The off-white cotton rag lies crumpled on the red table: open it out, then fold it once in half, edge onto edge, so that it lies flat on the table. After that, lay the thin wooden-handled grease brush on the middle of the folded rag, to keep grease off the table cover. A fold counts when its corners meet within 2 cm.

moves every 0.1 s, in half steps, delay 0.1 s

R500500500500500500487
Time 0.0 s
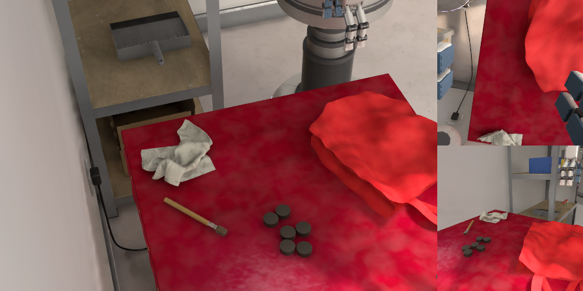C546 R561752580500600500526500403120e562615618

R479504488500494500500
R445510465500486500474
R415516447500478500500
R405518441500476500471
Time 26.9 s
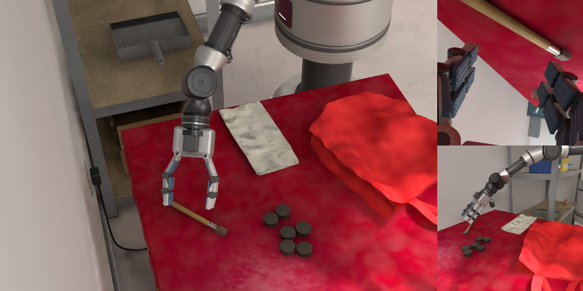C546 R470793489489567427599500485080e516714598

hold
hold
R501522498
R501542496
R503552497
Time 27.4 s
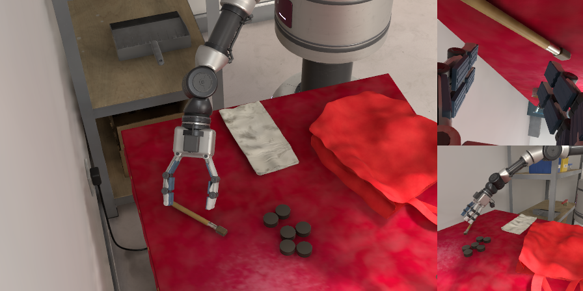C546 R470797488489567427599500485080e516718598

R501536498500502500497
R504520506
R506508511503500499491
R513500522507498498500
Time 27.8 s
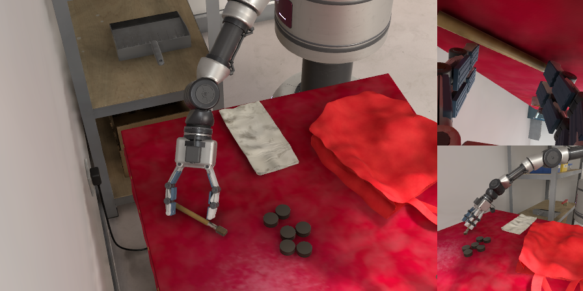C546 R471802489489567427599500484076e517722598

R518498531511498498488
R523500535516498498500
R528502532518498498484
R532502528519498497500
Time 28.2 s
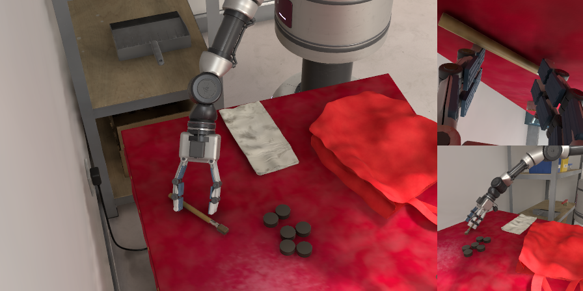C546 R474802494490573432599500486061e517711597

R534500522519498497483
R537500516520498497500
R539500511522498498482
R540500503522498498500
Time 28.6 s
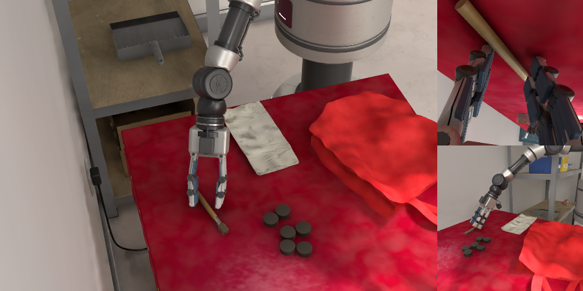C546 R482802498493582444599500487037e520706596

R535500499520498497500
R524502499514498497500
hold
R500500500
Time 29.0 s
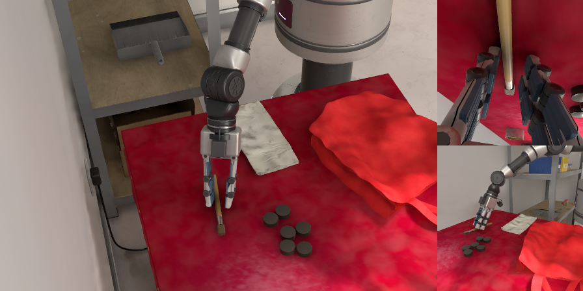C546 R487802498495588452599500488030e523708594

hold
hold
R498500499500492500493
R496500499500482500485
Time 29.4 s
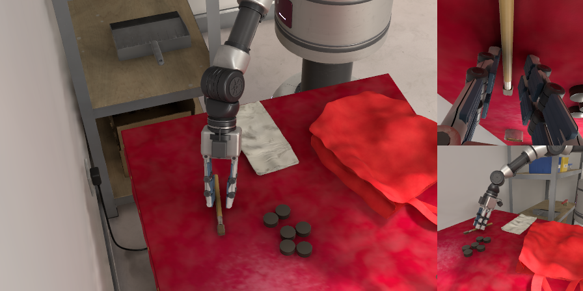C546 R487802498495587452599500490030e523709594

R492500499500476500500
R492500499500478500500
R494500500499486502500
hold
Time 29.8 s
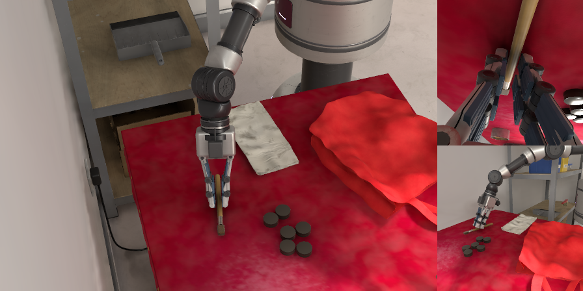C546 R485802498502587452600500504015e520714595

hold
R502500501500500500485
hold
hold
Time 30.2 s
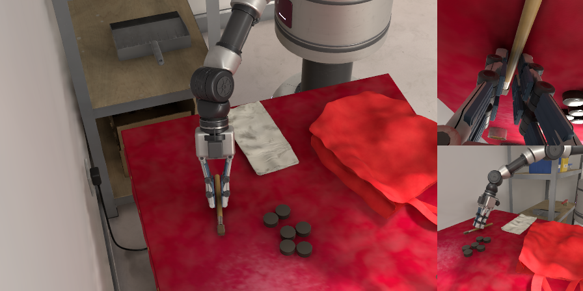C546 R485802498502587452600500504012e521713595

hold
hold
hold
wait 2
R502472505
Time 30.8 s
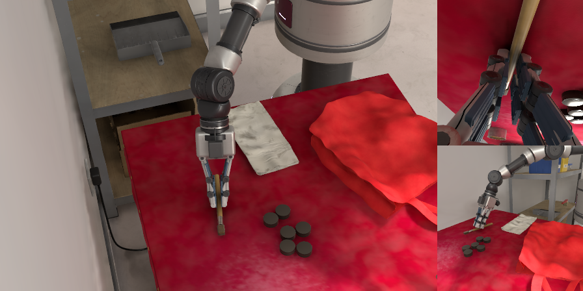C546 R485802498502587452600500504011e521713595

R507446516
R515430538500498500500
R528444565501492498500
R537466586501486498500
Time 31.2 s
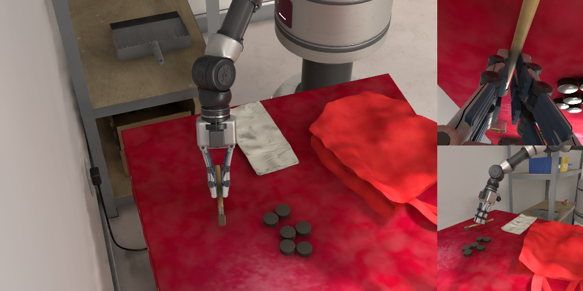C546 R487793503502587451600501505011e521694598

R543484598503480499500
R545500604503476499500
R545502604503474499500
R545502604503474499500
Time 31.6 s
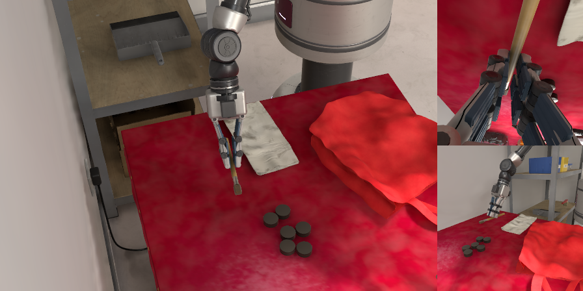C546 R496789521508587452598500518011e521677605

R545502604502474501500
R546506602500474500500
R544510597501476498500
R538518584
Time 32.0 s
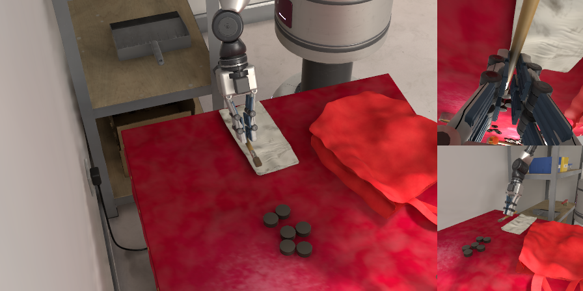C546 R504790540515587454594501533011e521667611

R530524566
R519520540
hold
R501502503500498500500
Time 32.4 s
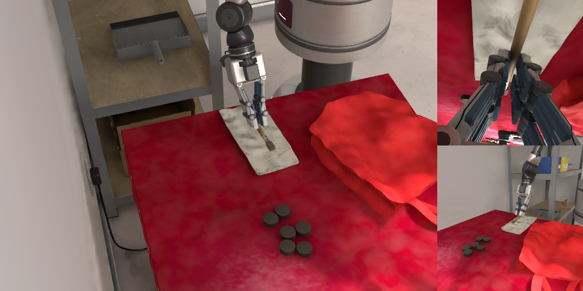C546 R509793552518587455593500537011e521665613

hold
hold
hold
R500518500
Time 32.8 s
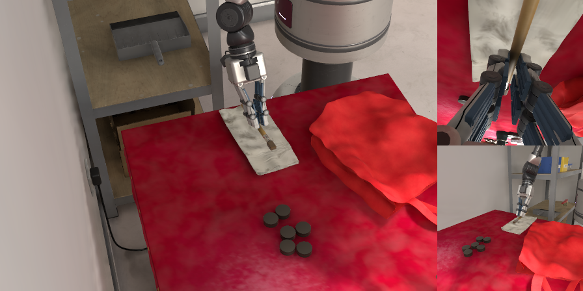C546 R509793552519587455592500538011e521665613

R500536500
R500542500
R498532499
R499518502
